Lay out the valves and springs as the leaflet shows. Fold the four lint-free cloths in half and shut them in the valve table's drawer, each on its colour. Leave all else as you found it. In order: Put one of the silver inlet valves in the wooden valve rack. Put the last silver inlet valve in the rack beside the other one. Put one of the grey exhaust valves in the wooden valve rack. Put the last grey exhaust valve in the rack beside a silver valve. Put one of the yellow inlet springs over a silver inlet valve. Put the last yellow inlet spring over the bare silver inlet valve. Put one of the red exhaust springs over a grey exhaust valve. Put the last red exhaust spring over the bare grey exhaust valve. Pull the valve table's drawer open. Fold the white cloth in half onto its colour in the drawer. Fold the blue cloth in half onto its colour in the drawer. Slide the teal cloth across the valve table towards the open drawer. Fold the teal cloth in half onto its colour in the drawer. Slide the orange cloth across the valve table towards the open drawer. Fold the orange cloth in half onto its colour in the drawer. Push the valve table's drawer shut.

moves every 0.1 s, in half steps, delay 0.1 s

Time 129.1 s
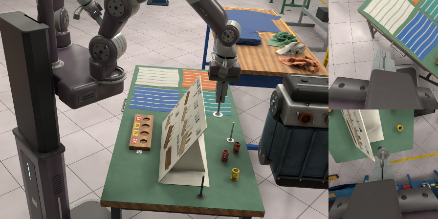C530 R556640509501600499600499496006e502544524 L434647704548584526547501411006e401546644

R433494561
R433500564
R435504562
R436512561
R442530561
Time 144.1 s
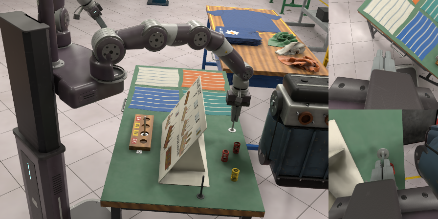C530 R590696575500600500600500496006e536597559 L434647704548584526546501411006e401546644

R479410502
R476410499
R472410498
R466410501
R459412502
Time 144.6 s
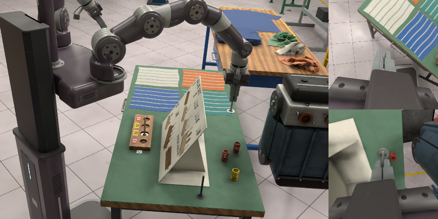C530 R585674576500600500600500496006e531579558 L434647704548584526546501411006e401546644

R452414504
R449416504
R446418504
R444422504
R441426507
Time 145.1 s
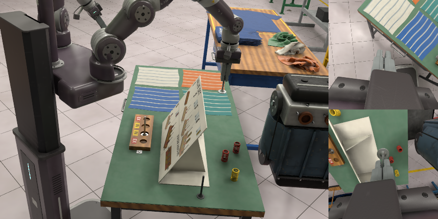C530 R572652577500600500600500496006e518559557 L434647704548584526546501411006e401546644

R432436507
R424446510
R415466510
R411486509
R405498509
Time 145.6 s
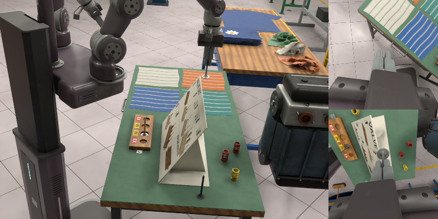C530 R552639580500600500600500496006e501544555 L434647704548584526546501411006e401546644

R405508512
R413526513
R420544512
R430556513
R437562514
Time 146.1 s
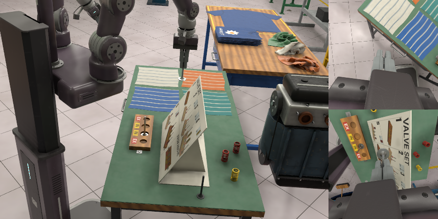C530 R529646583500600500600500496006e490539555 L434647704548584526546501411006e401546644

R439566511
R439570508
R438572504
R438570504e512532548
R437568508e508536555
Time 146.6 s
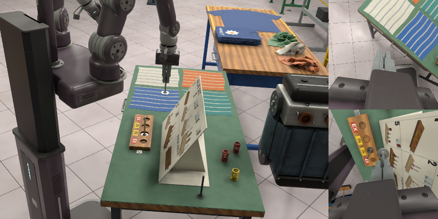C530 R513666586500600499600500496006e491544564 L434647704548584526546501411006e401546644

R437568511e503544558
R439570511e501550562
R448572508e504558565
R459578505e508568563
R472582503e510578559
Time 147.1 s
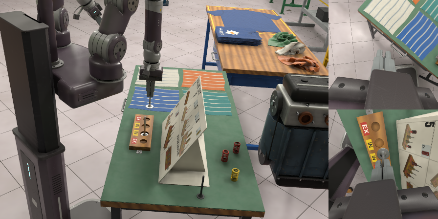C530 R497686589500600499600500496006e493557581 L434647704548584526547501411006e401546644

R483578500
R491570497
R497556497
R500540497
R500520497
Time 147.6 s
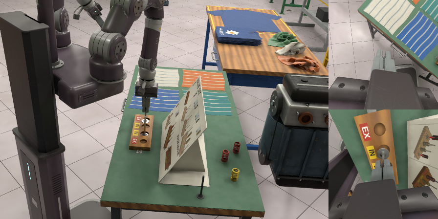C530 R494705590499600500600501496006e496576593 L434647704548584526547501411006e401546644

hold
hold
R499500499
R501504499
R501506499
R501508499
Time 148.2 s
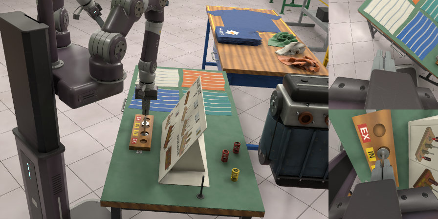C530 R494707590499600500600501496006e497580594 L434647704548584526546501411006e401546644

R500510497
R500510497
R501510499
R500510497
R500508497
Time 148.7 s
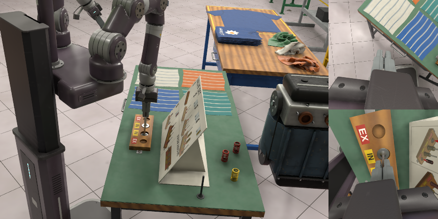C530 R494710590499600500600501496006e498583595 L434647704548584526546501411006e401546644

R500506497
R500504497
R500502497
R500502497
R500504497
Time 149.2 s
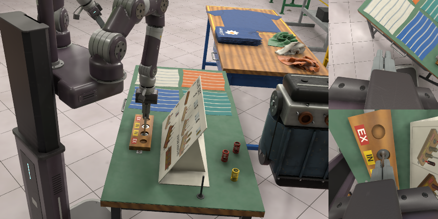C530 R495712590499600500600501496006e498585595 L434647704548584526546501411006e401546644

hold
R500498497
hold
hold
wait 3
R500500497500500500526
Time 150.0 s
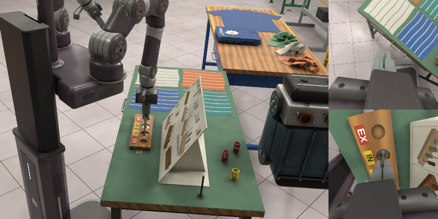C530 R495712590499600500600501496006e498585595 L434647704548584526546501411006e401546644

hold
R500498497
hold
hold
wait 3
R500490497 L503500491500502500500
